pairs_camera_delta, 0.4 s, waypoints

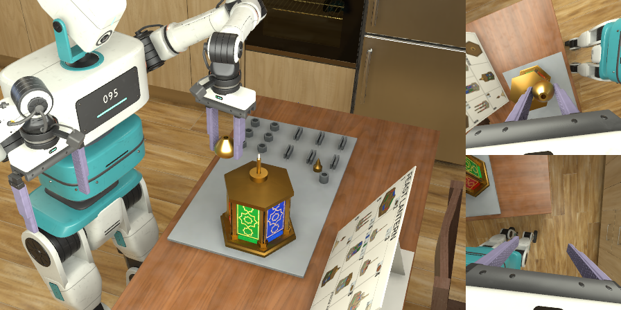R -353 103 1235, 1 79 61, -57 50 -65, 128. L -16 -15 1407, 1 79 61, -85 -32 43, 54. Base. Camera 1997, -1 -79 -61

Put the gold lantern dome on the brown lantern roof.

R: position x=+0 y=+0 z=+0 | L: position x=+75 y=-7 z=+3 rotation rx=+0.1 ry=-7.8 rz=-6.0 grip=-6 | base forward=+0 left=+0 turn_left=+0.0
